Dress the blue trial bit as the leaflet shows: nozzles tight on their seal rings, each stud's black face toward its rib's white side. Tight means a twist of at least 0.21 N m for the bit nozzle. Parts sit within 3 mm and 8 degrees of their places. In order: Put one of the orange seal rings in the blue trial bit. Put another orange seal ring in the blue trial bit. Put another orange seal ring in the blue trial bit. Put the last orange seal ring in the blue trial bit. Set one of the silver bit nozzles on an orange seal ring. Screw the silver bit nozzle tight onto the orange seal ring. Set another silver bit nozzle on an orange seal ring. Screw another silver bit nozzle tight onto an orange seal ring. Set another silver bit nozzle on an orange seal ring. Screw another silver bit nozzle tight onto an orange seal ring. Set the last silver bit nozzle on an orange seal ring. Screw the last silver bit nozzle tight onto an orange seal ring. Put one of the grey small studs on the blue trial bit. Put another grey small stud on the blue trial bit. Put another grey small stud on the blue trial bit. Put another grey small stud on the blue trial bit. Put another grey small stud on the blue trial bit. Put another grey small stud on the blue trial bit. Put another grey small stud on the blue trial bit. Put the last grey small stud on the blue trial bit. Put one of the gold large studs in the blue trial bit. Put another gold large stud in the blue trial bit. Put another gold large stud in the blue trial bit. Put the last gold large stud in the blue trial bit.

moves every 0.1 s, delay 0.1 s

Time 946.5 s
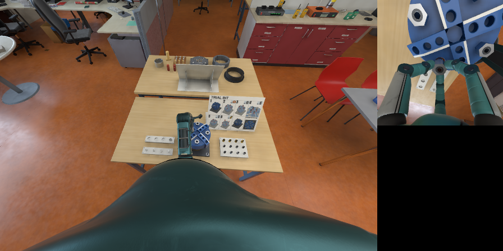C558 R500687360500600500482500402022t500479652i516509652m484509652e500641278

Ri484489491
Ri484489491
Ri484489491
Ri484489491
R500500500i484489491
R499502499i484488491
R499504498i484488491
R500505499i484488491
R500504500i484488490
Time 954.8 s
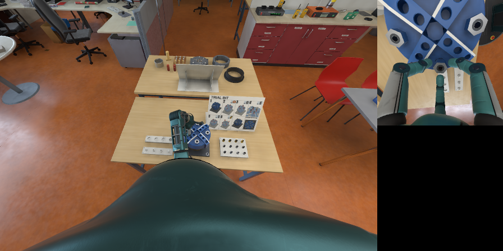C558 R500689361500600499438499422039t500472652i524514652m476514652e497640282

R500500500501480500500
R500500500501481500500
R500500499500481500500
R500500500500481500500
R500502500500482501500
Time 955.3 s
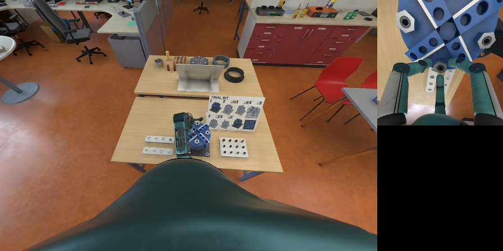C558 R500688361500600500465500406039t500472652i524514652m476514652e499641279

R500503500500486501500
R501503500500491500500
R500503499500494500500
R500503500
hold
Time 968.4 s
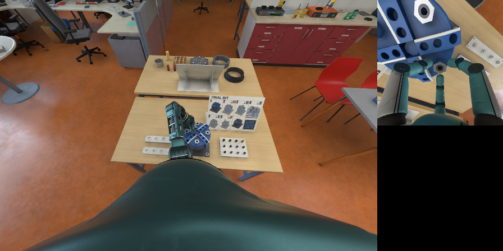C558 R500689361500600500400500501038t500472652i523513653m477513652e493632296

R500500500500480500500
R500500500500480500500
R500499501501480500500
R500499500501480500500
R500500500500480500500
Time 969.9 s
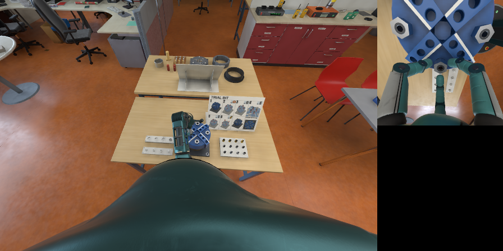C558 R500689361500600500452500412038t500472652i524514653m476514653e498640281

R500501500500480501500
R500502500500482501500
R501503500501487500500
R501502500501491500500
R500502499500494500500
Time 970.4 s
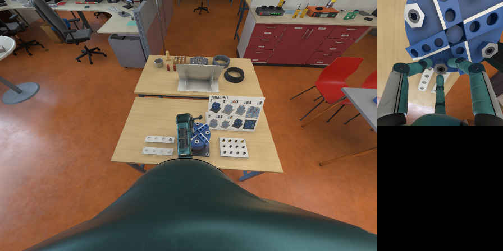C558 R500690361500600500481500402038t500472652i524514653m476514653e500642278

R500501500
R500501500500499500500
hold
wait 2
Rt500504501i495497500m504497500
hold
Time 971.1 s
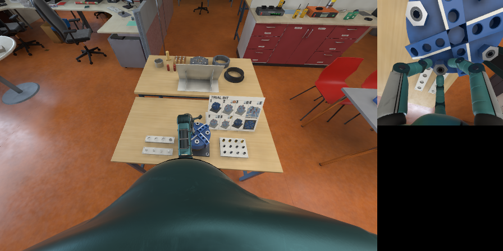C558 R500690361500600500484500401037t500473652i523513653m477513653e500642278

Rt500505500i495497500m505497500
Rt500506500i495497500m505497500
Rt500506500i495497500m505497500
Rt500505500i499499500m501500500
Rt500504498i494496497m506497497
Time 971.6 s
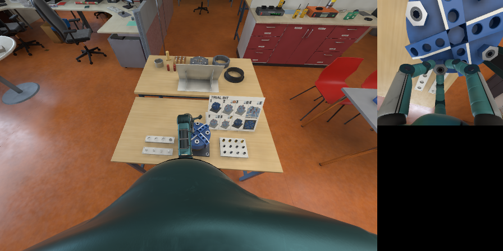C558 R500690361500600500484500401025t500480654i518511654m481511653e500642278

Rt500509495i486492492m513492493
Rt500514492i480488488m520489489
Rt500515492i480488488m520489488
R500499500500502500500m519489489
R499499501500506500500t500514493
R499499501500511500500
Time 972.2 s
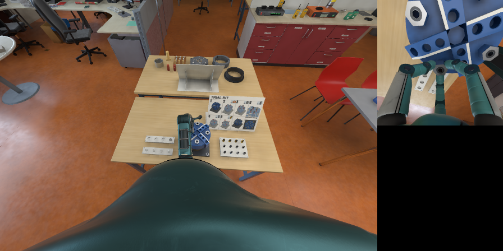C558 R500690361500600500482500402022t500481652i517510652m483510652e500642278

R500500500500516500500
R500500500500519500500
R500500500500520500500
R500500500500521500500
R499500500500521500500
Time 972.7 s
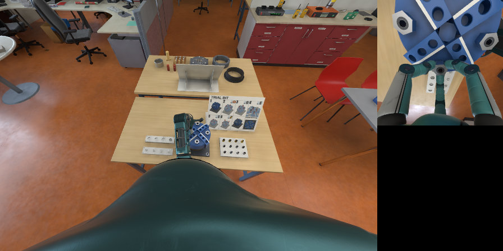C558 R500690361500600500454500411022t500481652i517510652m483510652e498641280

R499500500500520500500
R499500500500520500500
R499500500500520500500
R499500500500520500500
R499500500500520500500
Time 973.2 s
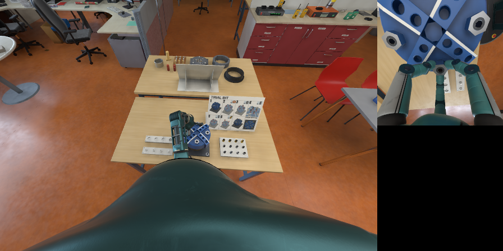C558 R500690361500600500428500431022t500481652i517510652m483510652e496639283

R500500500500520500500
R500500501499520500500
R499500501499521500500
R499500501500521500500
R499500501500520500500
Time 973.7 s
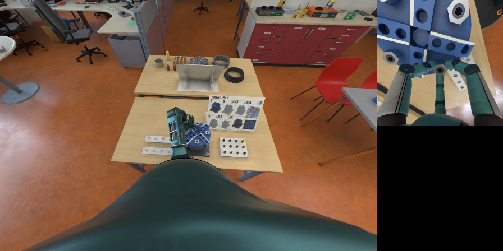C558 R500690361500600500407500464022t500481652i517510652m483510652e494636290

R498500501500520500500
R498500501500520500500
R498500501500520500500
R499500501500520500500
R499500501500520500500
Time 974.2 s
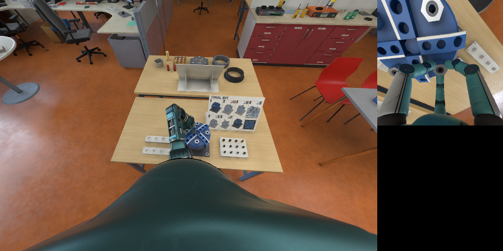C558 R500690361500600500400500499022t500481652i517510652m483510652e493632296

R499500501500520500500
R499501501500518501500
R499501500500515501500
R499500500500512501500
R499500501499508500500
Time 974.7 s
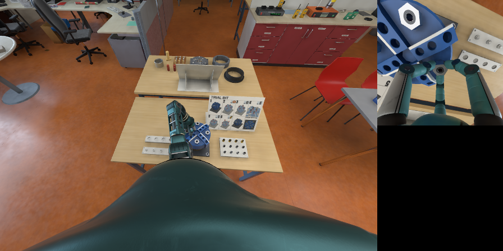C558 R500690361500600501405500530022t500481652i517510652m483510652e493629301

R499500501499505500500
hold
hold
Rt500511495i485492492m515492492
R499498501500499500500t500504499i495497498m505497498
R499496501500494500500t500499500i501500500m499500500
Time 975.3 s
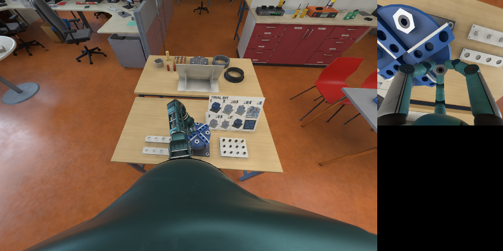C558 R500690361500600500407500536023t500481652i517510652m483510652e493628302

R499495501500488500500t500499500
R499496501500483500500t500499499i501501499m499501499
R499498500500480500500t500499499i501501499m498501500
R500499500500479500500t500496499i505503499m495503500
R500500499500480500500t500494500i505503500m495503501
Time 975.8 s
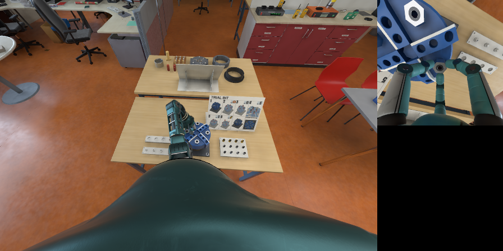C558 R500689361500600500401500511029t500476652i520511652m481511652e493631297

R500501499500480500500
R500501499500480500500t500498500
R500500500501480500500
R501500500501480500500t500501500
R501500499500480500500
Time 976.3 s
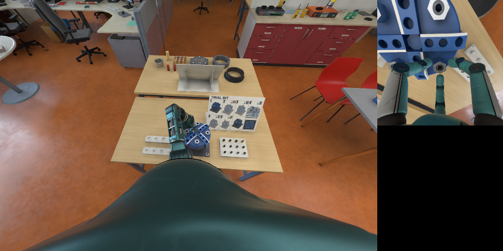C558 R500689361500600500402500479039t500472652i524514652m477514653e494635292

R500500500500480500500
R499500500500480501500
R500500500500480500500
R501500499500480500500
R501500499501480500500
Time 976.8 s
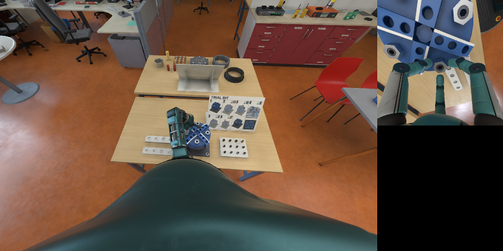C558 R500689361500600499418500443038t500472652i524514652m476514653e496638285

R500500500501480500500
R500500500500480500500
R500500500500480500500
R500500500500480501500
R500500501500480501500
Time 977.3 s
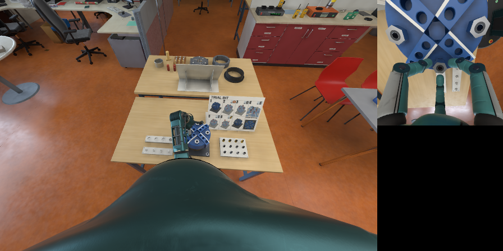C558 R500689361500600500443500418038t500472652i524514652m476514653e498640281

R500500500500480500500
R500501500500480500500
R500501500500481500500
R500503500500484500500
R500504500501489500500
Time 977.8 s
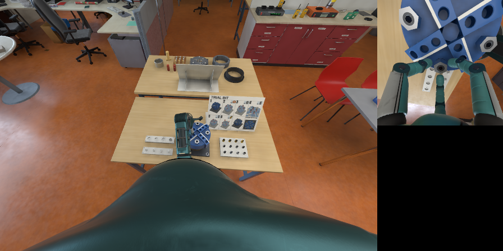C558 R500689361500600500475500403038t500472652i524514652m476514653e500641279

R500504499500493501500
R500502500500496501500
R500501500500498500500
R500500500
hold
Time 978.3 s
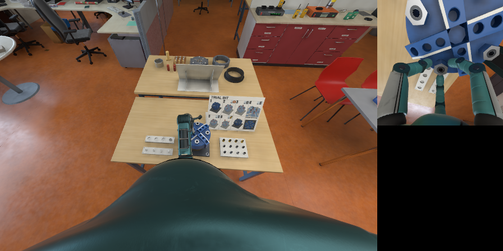C558 R500690361500600500484500401038t500472652i524514652m476514653e500642278

hold
Rt500504500i496498500m505497500
hold
Rt500504500i496498500m505497499
Rt500504500i496498500m505497499
Rt500504500i501500500m501500500
